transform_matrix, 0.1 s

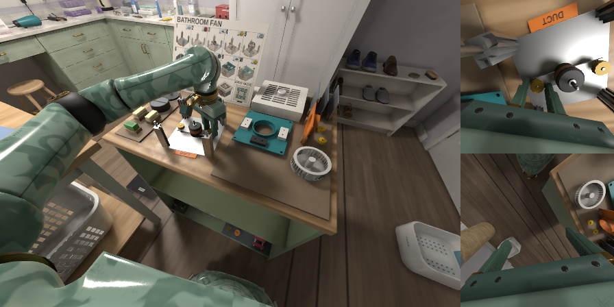R 418 -359 1114, 0 0 -100, 50 87 0, 110. L 559 184 895, 0 0 -100, 52 85 1, 32. Base. Head 14 51. Camera 186 19 1261, 61 16 -78, 25 -97 0
right matrix: -0.867 0.499 0.001 0.418 0.499 0.867 -0.002 -0.359 -0.002 -0.002 -1.000 1.114; gripper: 0.110
left matrix: -0.852 0.523 0.004 0.559 0.523 0.852 0.004 0.184 -0.001 0.005 -1.000 0.895; gripper: 0.032
base: 0.000 0.000 0.000
head: 0.249 0.887

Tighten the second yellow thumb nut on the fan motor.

left matrix: -0.992 0.123 0.001 0.560 0.123 0.992 0.005 0.184 -0.001 0.005 -1.000 0.895
